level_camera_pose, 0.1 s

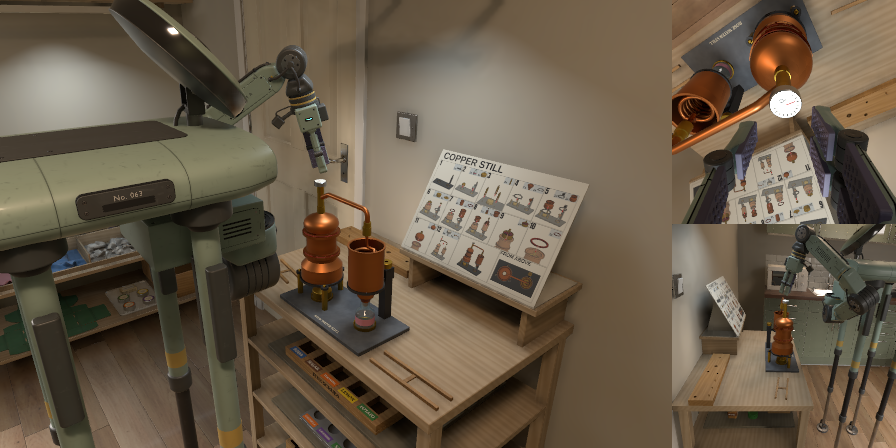R -40 316 1181, 24 97 7, -14 -4 99, 44. Base. Camera 715, 0 38 93, 100 0 0
R490579545524597507486496599044 B500500500

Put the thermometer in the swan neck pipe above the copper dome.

R490579545524597507486496599084
